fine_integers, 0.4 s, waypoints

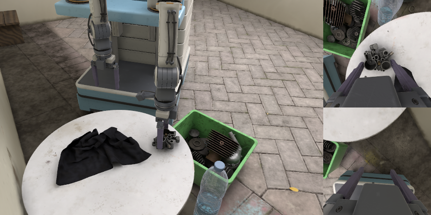R 512 2 374, 0 0 -100, 0 -100 0, 80. L 725 292 348, 0 0 -100, 100 -2 0, 80. Camera 1322 392 960, -77 -14 -62, -21 98 4
51185,178,37402,31416,16,0,8000,72474,29185,34784,-22404,-21993,46,8000

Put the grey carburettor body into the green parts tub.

51183,175,37381,31415,15,0,8000,72476,29178,34615,-22439,-22027,47,4000
